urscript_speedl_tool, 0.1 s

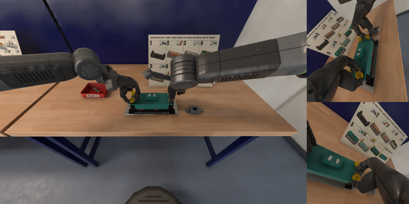R 85 329 344, 0 100 0, 21 0 98, 17, tips 16 30 124, 24 62 125, 6 64 125, -10 43 56, -22 42 51. L -101 329 342, -1 100 1, -77 0 -64, 18, tips 16 -31 124, 24 -63 125, 6 -64 125, -10 -41 57, -22 -42 52. Base. Head 0 36. Camera 413, 0 71 70, 100 0 0

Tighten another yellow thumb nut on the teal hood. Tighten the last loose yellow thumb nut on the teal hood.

speedl(in_tool([0.001, 0.002, -0.010, -0.03, -0.07, 1.49]), a=5) # right
rq_move(249) # right
set_thumb([0.000, 0.000, 0.000]) # right
set_index([0.000, 0.000, 0.000]) # right
set_middle([0.000, 0.000, 0.000]) # right
set_ring([0.000, 0.000, 0.000]) # right
set_little([0.000, 0.000, 0.000]) # right
speedl(in_tool([0.000, 0.000, 0.000, 0.01, 0.03, 1.55]), a=5) # left
rq_move(247) # left
set_thumb([0.000, 0.000, 0.000]) # left
set_index([0.000, 0.000, 0.000]) # left
set_middle([0.000, 0.000, 0.000]) # left
set_ring([0.000, 0.000, 0.000]) # left
set_little([0.000, 0.000, 0.000]) # left
set_base([0.000, 0.000, 0.00])
set_head([0.00, 0.00])
